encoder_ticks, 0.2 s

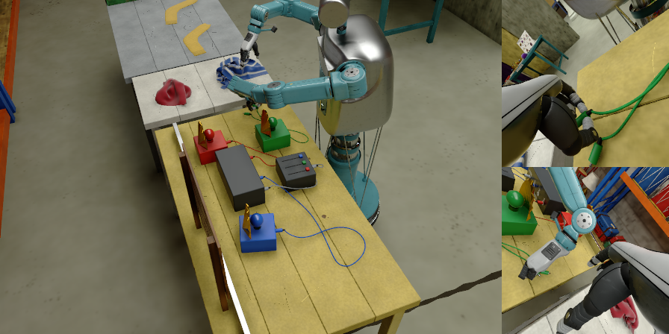R joints 80 64 -59 124 83 -71 14, 452 -203 1032, 0 0 -100, 71 71 0, 71, tips 15 -12 123, 16 105 124, 6 44 74. L joints 86 -6 -104 51 128 -67 -97, 438 -100 831, 4 -7 -100, 77 64 -2, 2, tips 18 -34 106, 19 -58 108, 7 -43 67. Torso joints 284. Base. Camera 482 1611 2159, 0 -70 -71, -100 5 -6
2959,2771,1378,3459,2991,1244,2206,71,15,-12,123,16,105,124,6,44,74,3024,1980,862,2633,3510,1284,945,2,18,-34,106,19,-58,108,7,-43,67,284,0,0,2048

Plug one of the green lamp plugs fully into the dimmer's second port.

2959,2771,1377,3459,2991,1244,2206,71,15,-12,123,16,105,124,6,44,74,3029,1990,890,2652,3487,1271,968,0,18,-38,104,19,-53,105,7,-43,64,284,0,0,2048
